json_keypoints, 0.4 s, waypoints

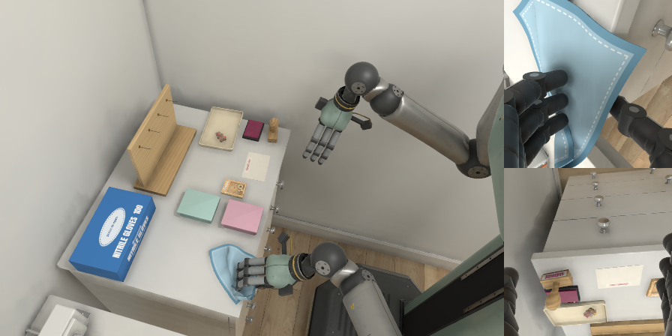R 419 -260 926, 25 0 -97, 0 100 0, 126, tips 0 -75 145, 23 74 147, 0 74 147, -23 74 147. L 508 149 801, 69 15 -71, -69 -15 -71, 35, tips 0 27 145, 23 -26 147, 0 -26 147, -23 -25 147. Camera 452 456 1714, 12 -57 -81, -97 -26 4
{"right": {"points": [388.9, -260.0, 1042.2, 419.3, -333.3, 926.3, 419.3, -187.2, 926.0], "thumb": [0.0, -75.3, 145.1], "index": [23.0, 73.6, 146.7], "middle": [0.0, 73.6, 146.7], "ring": [-23.0, 73.6, 146.7]}, "left": {"points": [424.5, 130.8, 885.3, 488.5, 144.8, 781.0, 526.7, 153.0, 820.2], "thumb": [0.0, 27.3, 145.1], "index": [23.0, -26.3, 146.9], "middle": [0.0, -25.8, 146.7], "ring": [-23.0, -25.3, 146.9]}}

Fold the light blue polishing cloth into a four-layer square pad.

{"right": {"points": [388.1, -259.0, 1042.8, 418.5, -332.4, 926.9, 418.6, -186.3, 926.5]}, "left": {"points": [427.7, 160.0, 890.9, 492.7, 161.6, 786.3, 531.7, 162.7, 825.1], "thumb": [0.0, 27.8, 145.0], "index": [23.0, -26.0, 146.8], "ring": [-23.0, -20.2, 145.7]}}
